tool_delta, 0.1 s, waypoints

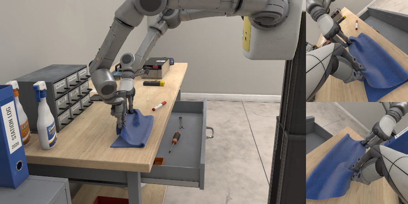R -122 462 1273, 0 100 0, -17 0 -99, 0, tips 17 40 135, 28 56 136, 5 55 136, -11 47 60. L -147 462 1107, 0 100 0, -16 0 -99, 0, tips 17 -39 135, 29 -52 135, 6 -54 136, -12 -46 60. Camera 688, -1 32 95, 100 3 0

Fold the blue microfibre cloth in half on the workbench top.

R493499507500500500500t504532485i494486494m500486492r500499500 L493499506500500499500t504466486i492514494m499515492r500500500
